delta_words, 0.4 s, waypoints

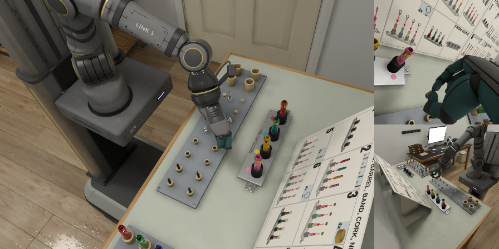R 4 669 430, 0 100 0, 29 0 -96, 0, tips 15 30 91, 16 46 92, 5 37 55. Base. Camera 1636, -9 80 59, 99 12 0

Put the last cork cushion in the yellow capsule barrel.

R right 85 up 8 away 13 ccw 19 open 1t501504498i501496498m500500500 B500500500
